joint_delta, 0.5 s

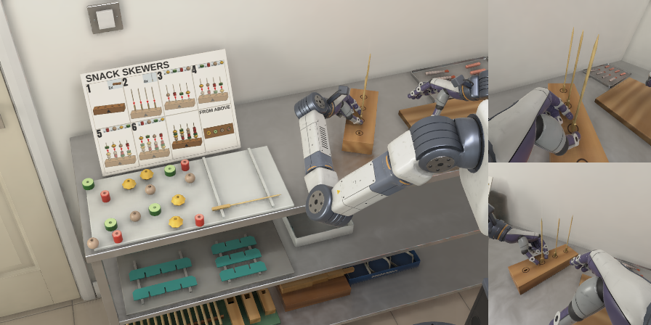R joints 69 23 -83 117 -149 64 -89, 467 117 153, -1 48 -88, 95 28 14, 96, tips 15 -12 123, 21 106 124, 4 106 125, -13 107 122, -28 104 102. L joints 11 34 4 92 82 -67 1, 549 274 64, -4 -73 -68, -99 13 -8, 13, tips 15 -27 124, 15 -66 126, 6 -43 74, -10 -40 66, -21 -39 59. Torso joints 730. Base. Camera -885 645 1261, 72 -1 -69, -2 -100 -1

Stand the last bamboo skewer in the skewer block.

R499500500500499499500500 L533481561455486423467499t500499501i499500500m500500500r500500499l500500500 B500500500
